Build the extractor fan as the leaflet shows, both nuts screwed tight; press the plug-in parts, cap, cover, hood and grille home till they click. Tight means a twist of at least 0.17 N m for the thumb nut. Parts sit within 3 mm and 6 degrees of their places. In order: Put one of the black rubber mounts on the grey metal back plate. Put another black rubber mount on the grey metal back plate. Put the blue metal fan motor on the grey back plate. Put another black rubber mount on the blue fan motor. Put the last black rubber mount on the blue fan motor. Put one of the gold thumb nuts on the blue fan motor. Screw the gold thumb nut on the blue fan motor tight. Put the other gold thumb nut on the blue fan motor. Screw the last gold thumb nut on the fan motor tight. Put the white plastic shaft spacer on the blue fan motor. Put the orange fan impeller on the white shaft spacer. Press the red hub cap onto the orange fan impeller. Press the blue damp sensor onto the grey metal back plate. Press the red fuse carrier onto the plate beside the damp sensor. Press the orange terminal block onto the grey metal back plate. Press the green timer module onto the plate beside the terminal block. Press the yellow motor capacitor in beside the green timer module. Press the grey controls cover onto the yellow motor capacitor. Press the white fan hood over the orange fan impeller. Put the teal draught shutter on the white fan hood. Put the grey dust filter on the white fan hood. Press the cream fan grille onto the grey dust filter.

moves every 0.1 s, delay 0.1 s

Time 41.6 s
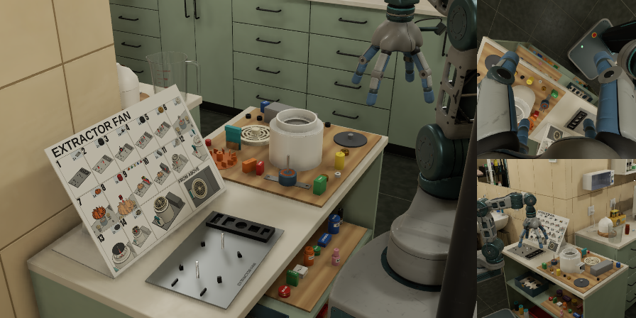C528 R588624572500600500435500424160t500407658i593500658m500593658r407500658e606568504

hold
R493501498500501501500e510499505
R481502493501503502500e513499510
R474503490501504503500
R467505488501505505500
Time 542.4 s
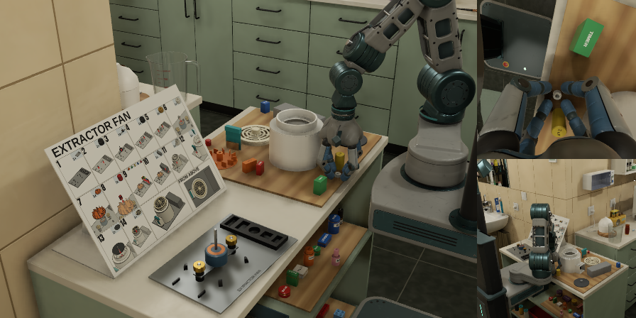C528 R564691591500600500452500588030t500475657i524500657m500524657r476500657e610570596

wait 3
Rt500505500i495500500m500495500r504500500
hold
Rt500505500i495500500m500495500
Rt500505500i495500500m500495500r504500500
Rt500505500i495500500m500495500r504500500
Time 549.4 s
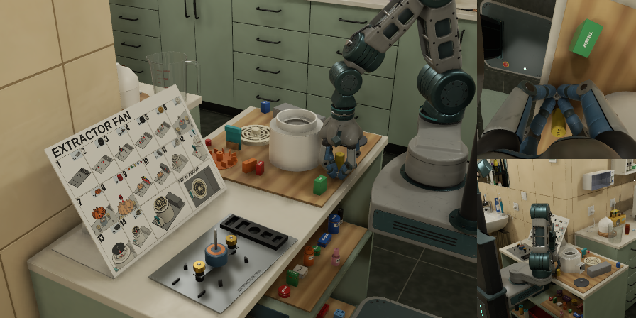C528 R564691591500600500452500588013t500485657i516500657m500517657r484500657e610570596

hold
Rt500499500m500501500r499500500
hold
R500501500
hold
R500502500
hold
R500501500t500499500
hold
Rm500499500
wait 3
Rr501500500
hold
hold
Rt500504501i496500501m500496501r504500501
hold
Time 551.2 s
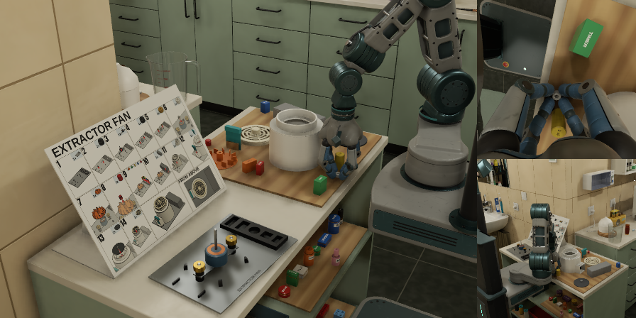C528 R564691591500600500452500588017t500481657i518500657m500518657r482500657e610570596

Rt500505500i496500500m500496500r505500500
Rt500502499i498500499m500498499r502500499
R500501500t500504497i493500496m500493496r507500496
Rt500506496i490500494m500489494r510500494
Rt500506497i490500495m500490495
Ri491500496r509500496
hold
Rr508500496
hold
R500500500
R500499500
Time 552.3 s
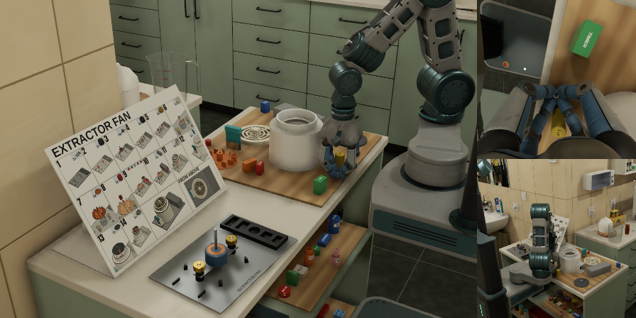C528 R564691591500600500452500588010t500485657i515500657m500514657r486500657e610570596

hold
R500498500
R500497500
R500496500
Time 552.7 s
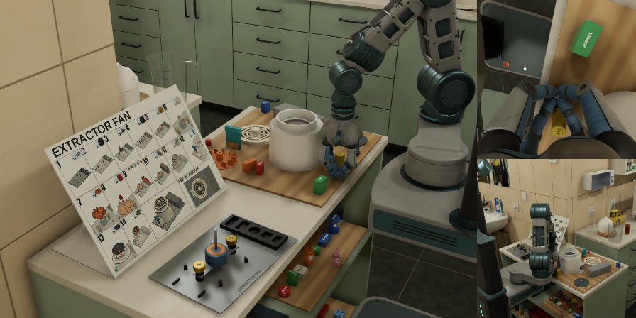C528 R564690591500600500452500588010t500485657i515500657m500514657r486500657e611570596

R500496500
R500495500
R500496500
R500498500
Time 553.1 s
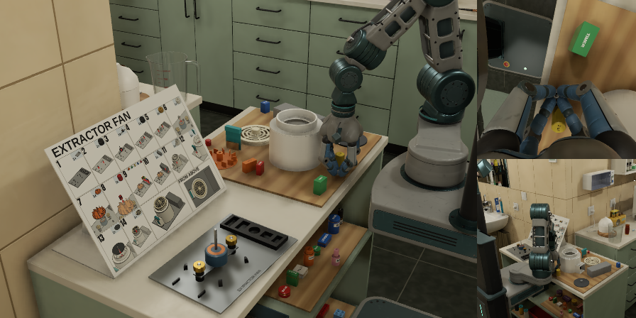C528 R564688591500600500452500588010t500485657i515500657m500514657r486500657e612570596

hold
hold
R500495500
R500489500
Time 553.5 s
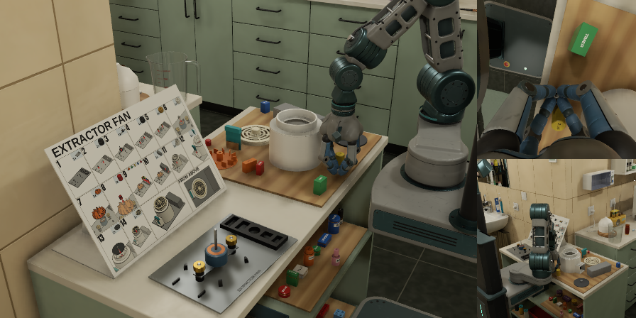C528 R564688591500600500452500588010t500485657i515500657m500514657r486500657e613570596

R500487500
R500487500
R499482499
R498477498
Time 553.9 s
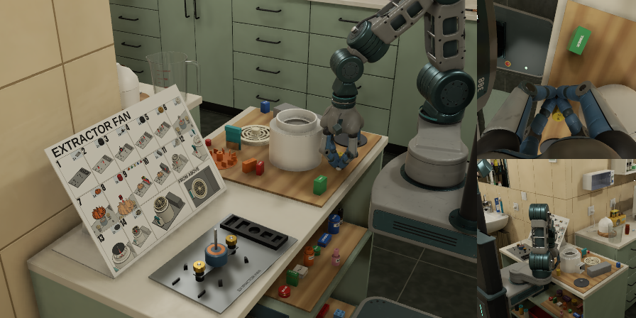C528 R564682591500600500452500588004t500488656i511500656m500511656r488500656e617569596

R498474498r506500497
R500501500t500501502i499500502m500499502r501500502
Ri498500502
Rt500503501i497500501m500497501r502500501
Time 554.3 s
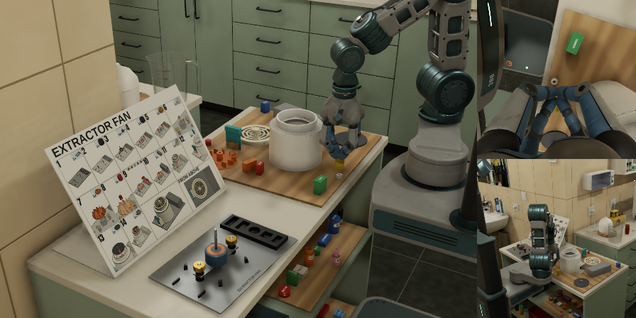C528 R564678590500600500452500588005t500488657i512500657m500512657r488500657e622568597

Rt500506500i494500500m500494500r505500500
Rt500506499i494500499r506500499
Rt500503498i495500498m500496498r503500498
R501505499t500500498i498500497m500499497r501500498
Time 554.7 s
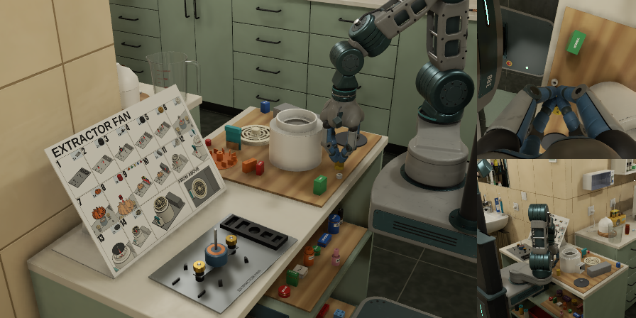C528 R564678590500600500452500588003t500489659i511500660m500511660r488500659e620568597

R502511498t500495499i504500498m500504498r496500499
R502514498t500491499i509500498m500509499r491500499
R502514498t500491499i510500499m500510499r491500499
R502512499m500507500
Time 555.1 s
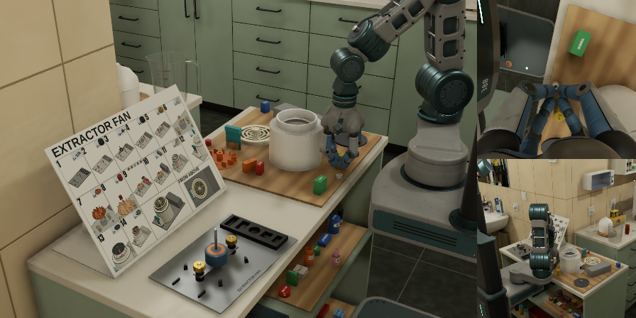C528 R565683590500600500452500588015t500483658i517500658m500517658r483500658e618568596

R501509499t500497500
R501507500i501500500
R500506500
R500506500
